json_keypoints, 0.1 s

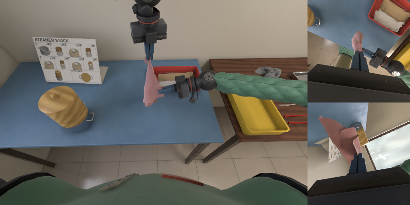R 540 -35 260, -5 96 -28, -98 1 20, 2. L 578 16 423, 0 0 -100, 25 -97 0, 2. Base. Head 0 55. Camera 136 -2 752, 57 0 -82, 0 -100 0
{"right": {"points": [545.7, -150.3, 294.2, 550.5, -35.5, 258.1, 529.2, -35.3, 262.4]}, "left": {"points": [578.8, 15.6, 543.0, 581.1, 5.3, 423.0, 575.6, 26.3, 423.1]}, "base": [0.0, 0.0, 0.000], "head": [0.002, 0.959]}

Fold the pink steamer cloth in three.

{"right": {"points": [544.8, -157.1, 304.4, 548.1, -44.5, 261.7, 528.4, -44.3, 265.5]}, "left": {"points": [575.2, 13.2, 542.7, 578.8, 5.1, 422.6, 572.5, 24.1, 422.8]}}
